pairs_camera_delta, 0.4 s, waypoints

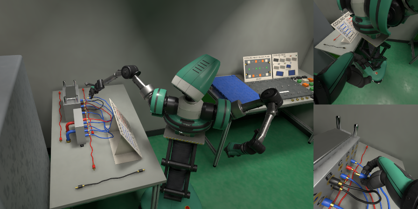R -558 -66 1985, -38 80 47, -32 -59 74, 13, tips 15 32 124, 25 59 125, 7 61 125, -10 43 56, -22 42 51. L 444 281 1342, 20 60 77, 87 26 -43, 29, tips 15 -25 124, 24 -69 125, 7 -68 125, -10 -40 66, -21 -39 60. Base. Camera 2093, 8 -82 -56

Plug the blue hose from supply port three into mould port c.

R: position x=+0 y=-1 z=+0 rotation rx=+0.2 ry=-0.2 rz=+0.1 grip=-12 thumb thumb_x=+3 thumb_y=+14 thumb_z=-4 index index_x=-2 index_y=-6 index_z=-2 middle middle_x=-1 middle_y=-6 middle_z=-2 ring ring_x=+0 ring_y=+0 ring_z=+0 little little_x=+1 little_y=-1 little_z=+1 | L: position x=+1 y=+0 z=+1 grip=+1 thumb thumb_x=+0 thumb_y=+0 thumb_z=+0 index index_x=+0 index_y=+0 index_z=+0 middle middle_x=+0 middle_y=-1 middle_z=+0 ring ring_x=+0 ring_y=+0 ring_z=+0 little little_x=+0 little_y=-1 little_z=-1 | base forward=+0 left=+0 turn_left=+0.0
